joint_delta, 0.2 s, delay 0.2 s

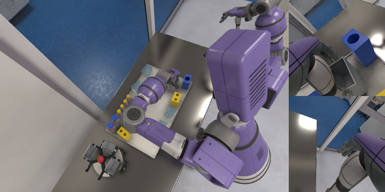R joints 6 65 66 115 71 -106 12, 323 -517 283, 0 0 -100, 96 -27 0, 96, tips 15 -12 123, 21 106 124, 4 106 125, -12 107 122. L joints 114 15 -106 100 86 -38 5, 418 -132 87, 0 0 -100, -15 99 0, 64, tips 15 -7 125, 24 -87 126, 6 -86 125, -10 -40 61. Torso joints 465. Base. Camera 150 319 1030, 34 -25 -91, -76 -64 -11

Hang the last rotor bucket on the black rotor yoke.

R501500502500501499500500t500500500i500500500m500500500r500500500 L566526540529571454494485t501470496i499515499m500516497r500499497
